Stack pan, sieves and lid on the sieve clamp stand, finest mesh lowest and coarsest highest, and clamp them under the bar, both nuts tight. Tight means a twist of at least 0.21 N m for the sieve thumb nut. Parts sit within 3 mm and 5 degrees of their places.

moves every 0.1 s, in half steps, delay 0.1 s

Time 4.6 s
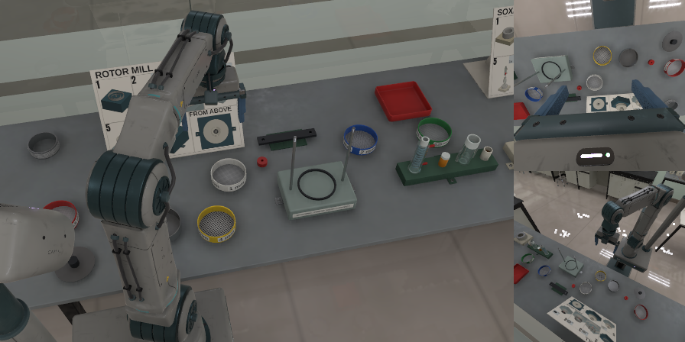C551 R478700442500600500402500479110e457643356

hold
B500500501
B499500505
B498500511
B497500518
B496500523
B495500528
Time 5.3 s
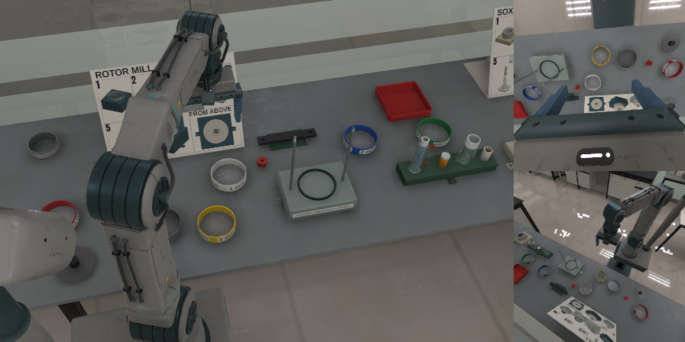C551 R475700442500600500403500477110e457643356

B494500532
B494500537
R498500501 B493500542
R498500501 B492500547
B490500551
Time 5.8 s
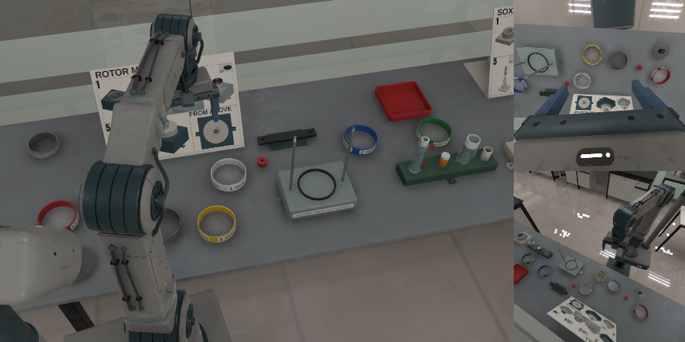C551 R463700441500600500406500465110e455643352

B490499555
B489499560
B489499564
B488499567
B488499570
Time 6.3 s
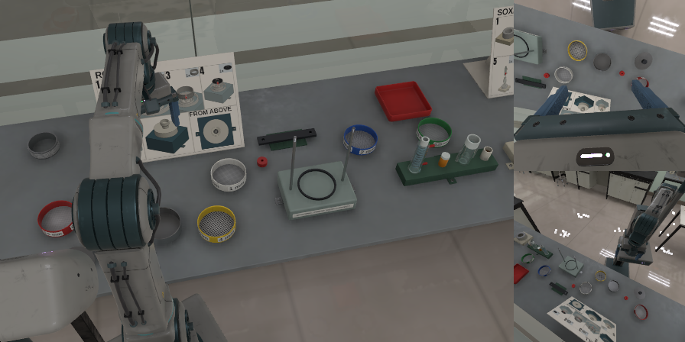C551 R440700433500600500417500444110e454643344

B487499573
B486499576
R499500498 B486499579
B486499581
R498500501 B485499583
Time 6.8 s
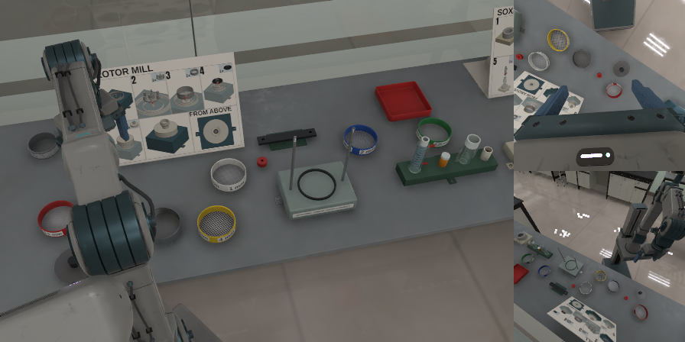C551 R417700416500600500437500423110e455643336

B485499585
B485499586
B485498587
B484498588
B484498587
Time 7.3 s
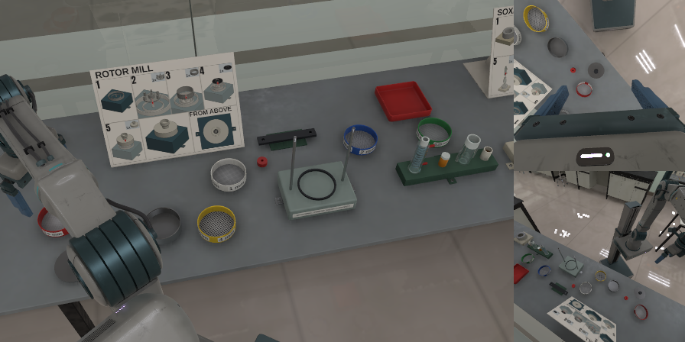C551 R398700394500600500461500408110e458643328

B484498586
B485498585
B485498585
B485498583
B485498582
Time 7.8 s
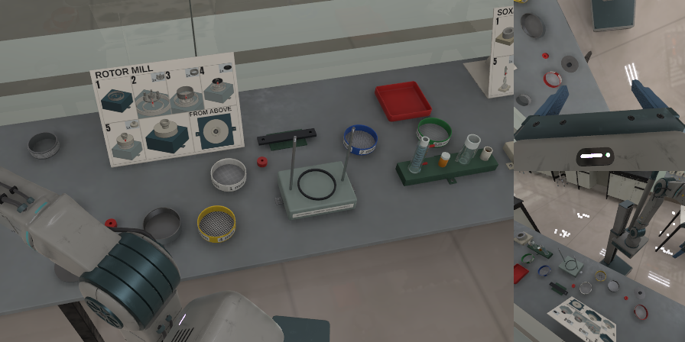C551 R387700364500600500493500400110e464643321

B486498580
B486498578
B487498575
B487498572
B488498569
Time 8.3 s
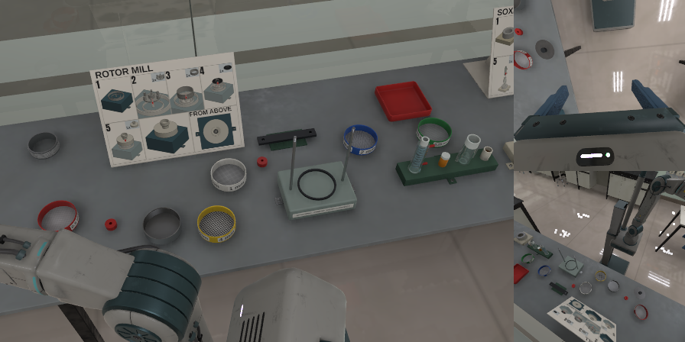C551 R385700334500600500523500403110e472643316

B488498566
B489499563
R501500502 B490499559
B491499556
B491499552
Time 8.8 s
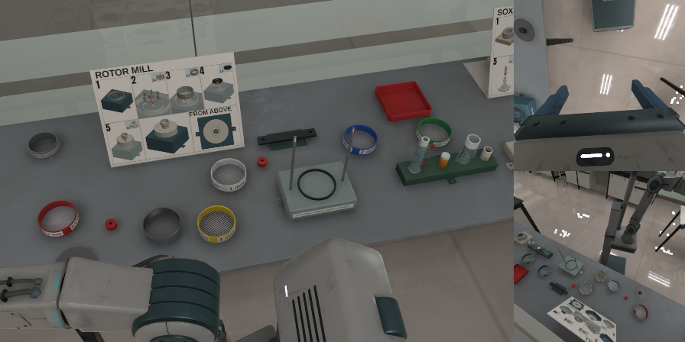C551 R391700308500600500548500412110e480643313

B492499548
B493499542
B494499538
B494499533
B495499528
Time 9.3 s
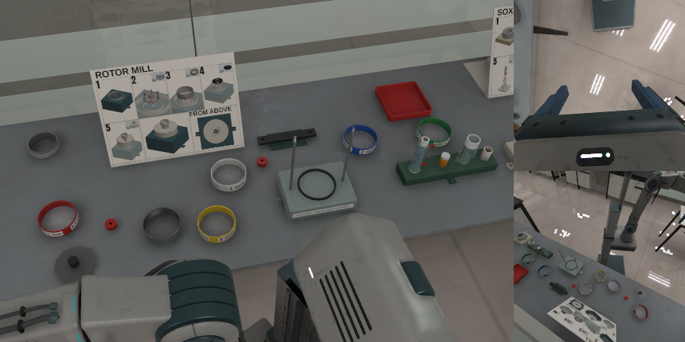C551 R398700293500600500562500421110e485643313

B496499523
R498500501 B498499518
R499500503 B498499513
B499499507
B498499502
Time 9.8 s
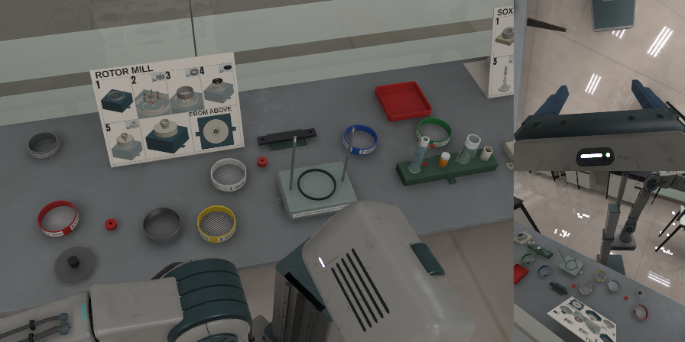C551 R402700288500600500567500426110e487643313

B493499496
B485499491
B476499482
B467500473
B459501464
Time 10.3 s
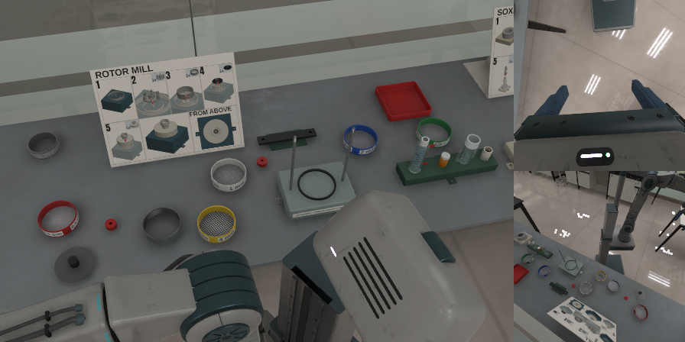C551 R406700292500600500567500426110e491643317

B452502459
B446503457
R501500502 B441503456
B436504455
B432504453
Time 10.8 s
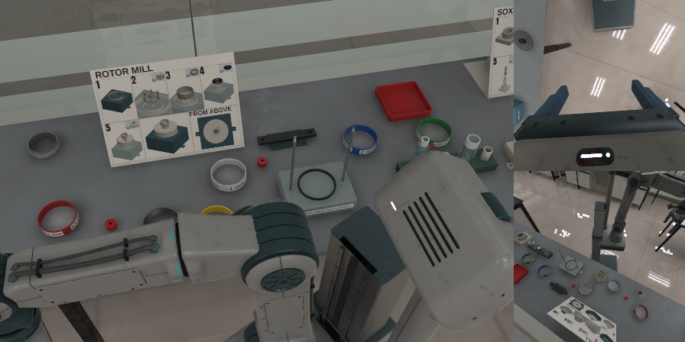C551 R423700320500600500558500419110e510643336

B430505453
B429505455
B429505456
B430505460
B433505462
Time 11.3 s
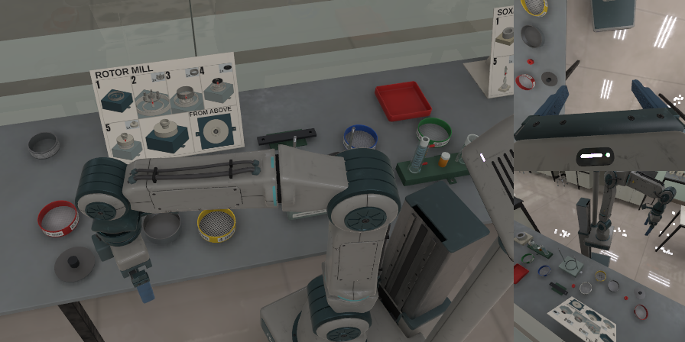C551 R456700361500600500542500409110e548643362

B436504466
B441504470
B446503473
B452503476
B459503480
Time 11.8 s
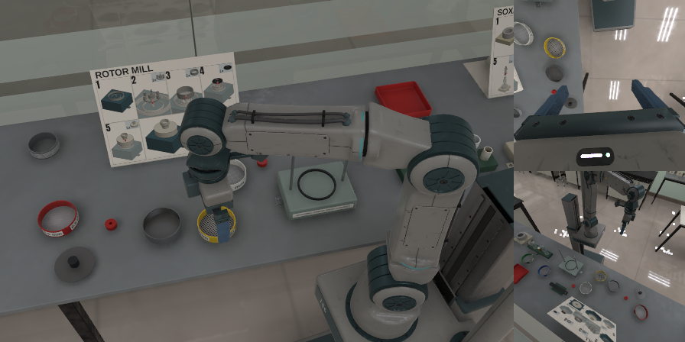C551 R484700385500600500531500405110e572643373

B467502484
R497500497 B476502491
B484502496
hold
hold
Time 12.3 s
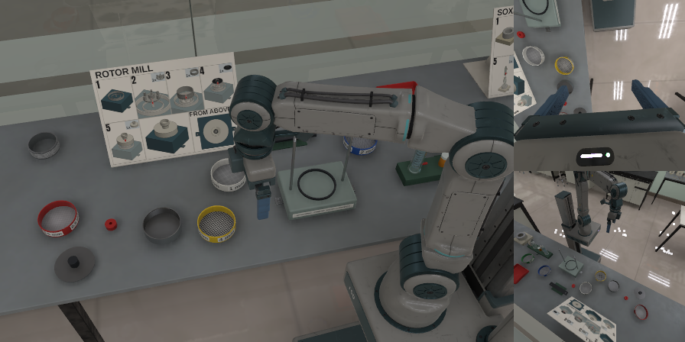C551 R501700396500600500525500403110e588643379

hold
hold
hold
hold
hold
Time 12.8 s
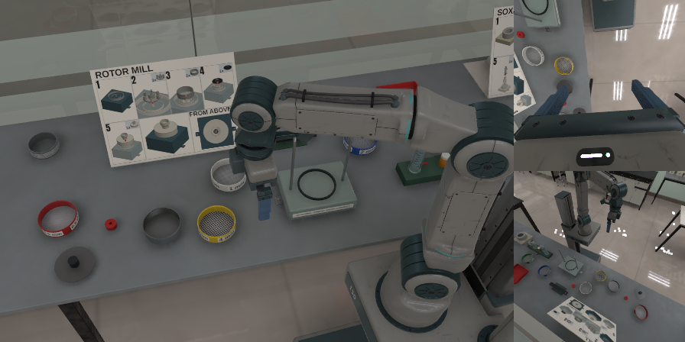C551 R501700396500600500526500403110e587643379

hold
hold
hold
R490516507500512500500 B500500500
R480534517500526500500
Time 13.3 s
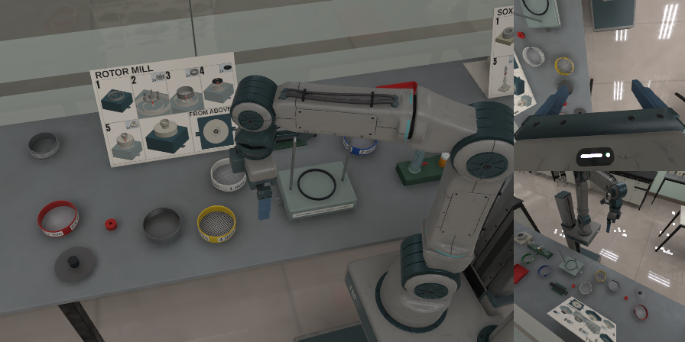C551 R501700396500600500525500403110e587643379

R464556526500544500500
R452572534500558500474
R448582540500566500500
R446586542500568500460
R448586540501568502471
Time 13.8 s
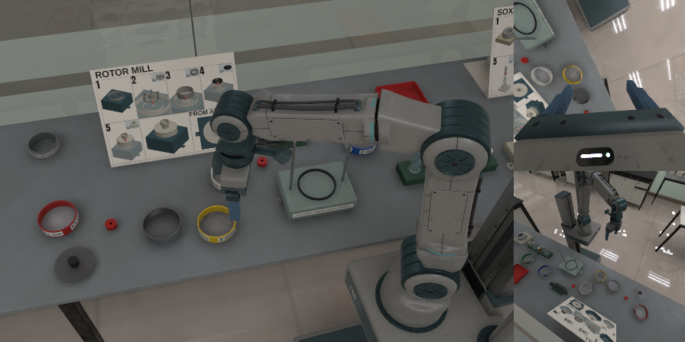C551 R489718404501600500475500403070e571646383

R446586540501568502462
R446586540501568502500
R446586540500568500500
R448586540500568500500
R448586540501568502500
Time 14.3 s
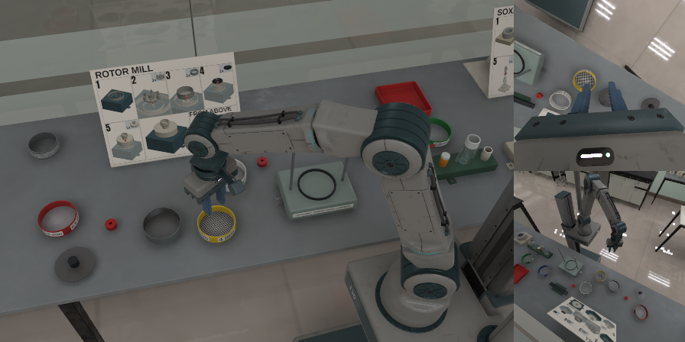C551 R476739414501600500426500432030e554651386

R446586540501568502500
R446586540501568502500
R446586540501568502500
R446586540501568502500
R445586538500568500500
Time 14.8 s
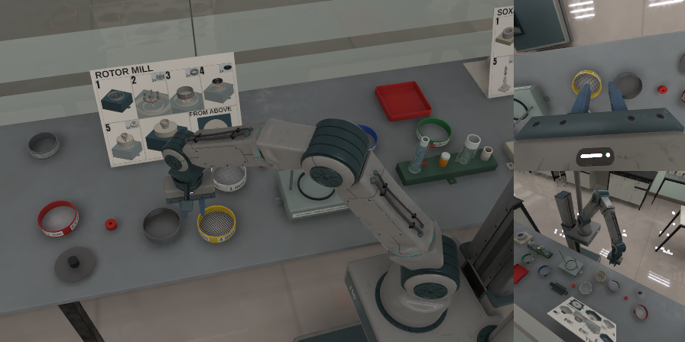C551 R462763425500600500400500490030e533665390

R445586538500568500500
R449580537501564502500
R455570531501556502500
R467550523501540502500
R480532515501526502500
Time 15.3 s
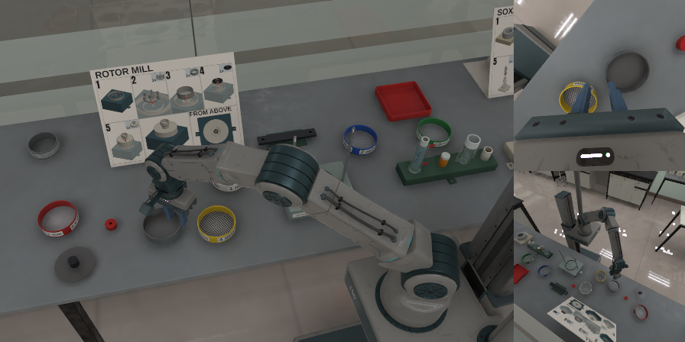C551 R448785435501600500413501549030e514685394

R490512507501512502500
hold
hold
hold
hold
R501514497
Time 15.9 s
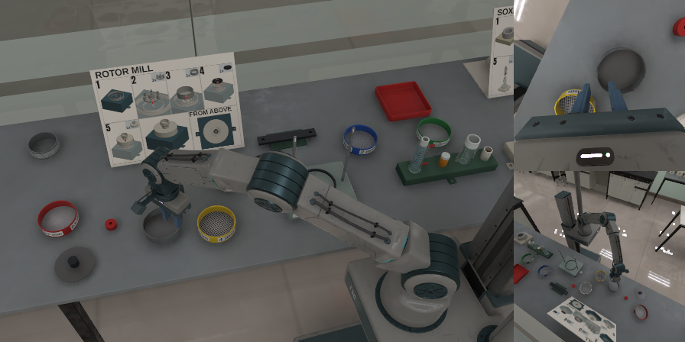C551 R446790437500600500419500559030e511690395

R503530495
R502544493
R500548494
R501550496
R499546498
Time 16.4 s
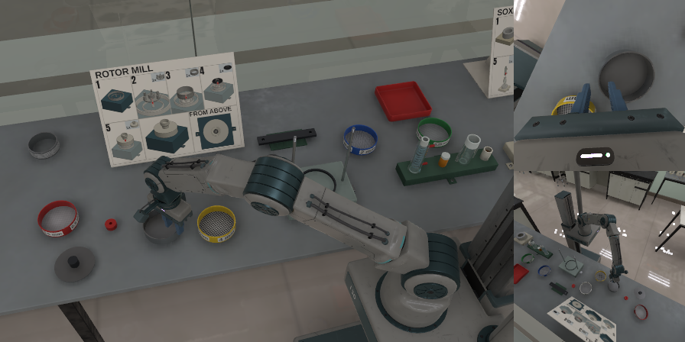C551 R446798436500600500419500558030e509693395

R500536500
R500522500
R501512502
hold
R500500500
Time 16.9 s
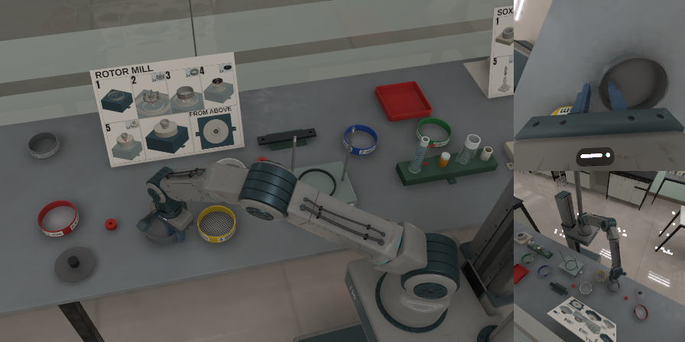C551 R446806436500600500419500559030e507698396

R502498499500502500470
hold
R500500500
hold
hold
hold
